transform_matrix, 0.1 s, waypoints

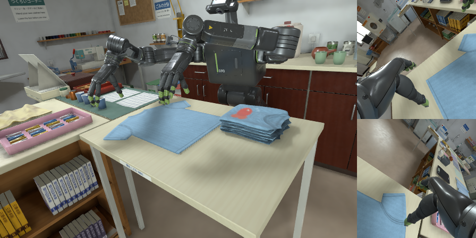R 718 -219 157, 0 0 -100, 100 -6 0, 96, tips 15 -12 123, 21 106 124, 4 106 125, -13 107 122, -28 104 102. L 649 77 186, 1 4 -100, -99 10 -1, 96, tips 15 12 123, 21 -106 124, 4 -106 125, -13 -107 122, -28 -104 102. Base. Camera 1166 540 404, -68 -61 -40, -62 77 -11
right matrix: 0.061 0.998 -0.001 0.718 0.998 -0.061 -0.003 -0.219 -0.003 -0.001 -1.000 0.157; gripper: 0.096; thumb: 0.015 -0.012 0.123; index: 0.021 0.106 0.124; middle: 0.004 0.106 0.125; ring: -0.013 0.107 0.122; little: -0.028 0.104 0.102
left matrix: -0.102 -0.995 0.011 0.649 -0.994 0.103 0.039 0.077 -0.040 -0.007 -0.999 0.186; gripper: 0.096; thumb: 0.015 0.012 0.123; index: 0.021 -0.106 0.124; middle: 0.004 -0.106 0.125; ring: -0.013 -0.107 0.122; little: -0.028 -0.104 0.102
base: 0.000 0.000 0.000

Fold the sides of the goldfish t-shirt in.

right matrix: 0.062 0.998 -0.003 0.718 0.998 -0.062 0.007 -0.219 0.007 -0.003 -1.000 0.158
left matrix: -0.065 -0.998 0.000 0.666 -0.998 0.065 0.001 0.094 -0.001 0.000 -1.000 0.158
